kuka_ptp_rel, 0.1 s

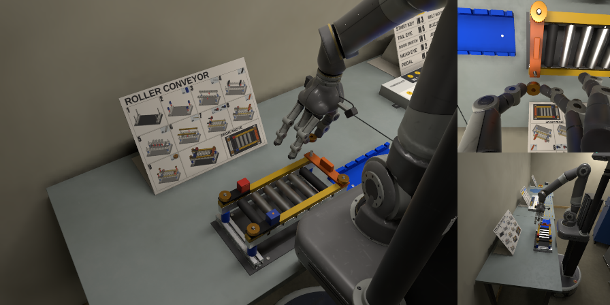R joints 18 -7 2 140 -9 51 -123, 372 -73 987, 7 3 -100, -2 100 3, 24, tips 0 -25 175, 30 94 176, 0 22 177, -30 94 176. Torso joints 730. Base. Camera -180 523 1635, 64 -38 -67, -52 -85 -1

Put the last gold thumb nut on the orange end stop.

PTP_REL {A1 -0.10, A2 -0.13, A3 0.11, A4 0.47, A5 0.15, A6 -0.41, A7 0.28}
GRIP(9.4)
